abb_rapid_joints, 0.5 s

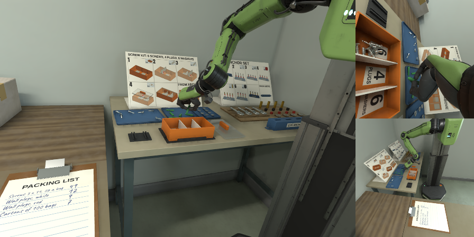R joints -58 68 127 -90 92, 154 -488 874, -40 -35 -85, 64 -76 1, 0, tips 18 37 106, 19 55 108, 6 44 63, -10 43 56. Torso joints 773. Base. Camera 624 180 1156, -49 -78 -37, -86 49 11
MoveAbsJ [-57.6,67.8,126.9,-90.1,92.3], vmax, fine, tool0;
g_MoveTo 0.0;
Set_thumb [18.1,36.6,106.3];
Set_index [18.6,55.0,108.1];
Set_middle [6.3,44.3,63.4];
Set_ring [-9.9,42.9,55.7];
Set_torso [773.4];
Set_base [0.0,0.0,0.0];

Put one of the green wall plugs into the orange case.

MoveAbsJ [-50.2,56.3,132.1,-93.2,108.8], vmax, fine, tool0;
g_MoveTo 0.4;
Set_thumb [18.7,43.0,103.0];
Set_index [19.6,48.0,104.1];
Set_middle [6.3,45.3,62.4];
Set_ring [-9.9,43.0,55.7];
